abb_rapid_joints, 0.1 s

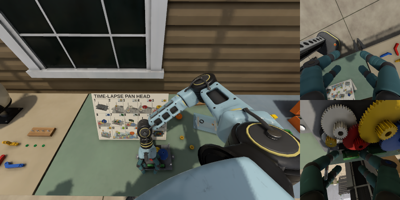R joints 74 40 -119 115 -83 59 11, 213 -91 50, -52 18 -84, -52 -84 14, 42, tips 19 -30 131, 19 28 131, -19 27 131, -19 -27 131. L joints 95 120 -67 126 -75 113 44, 236 472 371, 0 0 -100, 82 57 0, 40, tips 19 28 131, 19 -28 131, -19 -28 131, -19 27 131. Torso joints 797. Base. Head -30 48. Camera 121 -38 675, 58 -34 -74, -50 -87 0
T_ROB_R: MoveAbsJ [74.1,39.5,-118.6,114.9,-82.5,58.7,11.0], vmax, fine, tool0;
T_ROB_R: g_MoveTo 41.6;
T_ROB_R: Set_thumb [19.0,-30.1,131.5];
T_ROB_R: Set_index [18.6,27.6,131.1];
T_ROB_R: Set_middle [-18.6,26.8,131.0];
T_ROB_R: Set_ring [-18.6,-27.2,131.4];
T_ROB_L: MoveAbsJ [94.9,119.9,-67.2,126.1,-75.3,112.8,43.7], vmax, fine, tool0;
T_ROB_L: g_MoveTo 40.0;
T_ROB_L: Set_thumb [18.6,28.1,131.1];
T_ROB_L: Set_index [18.6,-28.1,131.3];
T_ROB_L: Set_middle [-18.6,-28.1,131.3];
T_ROB_L: Set_ring [-18.6,27.5,131.2];
Set_torso [797.0];
Set_base [0.0,0.0,0.0];
Set_head [-30.0,48.0];

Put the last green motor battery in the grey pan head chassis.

T_ROB_R: MoveAbsJ [74.8,39.9,-118.3,116.0,-82.1,59.4,11.4], vmax, fine, tool0;
T_ROB_R: g_MoveTo 40.9;
T_ROB_R: Set_thumb [18.9,-29.3,131.3];
T_ROB_R: Set_index [18.6,27.2,131.0];
T_ROB_R: Set_middle [-18.6,26.2,130.4];
T_ROB_R: Set_ring [-18.6,-27.4,131.4];
T_ROB_L: MoveAbsJ [95.0,119.9,-67.2,126.2,-75.3,112.8,43.7], vmax, fine, tool0;
T_ROB_L: g_MoveTo 40.4;
T_ROB_L: Set_thumb [18.6,27.8,131.2];
T_ROB_L: Set_index [18.6,-28.5,131.3];
T_ROB_L: Set_middle [-18.6,-28.5,131.3];
T_ROB_L: Set_ring [-18.6,28.6,131.3];
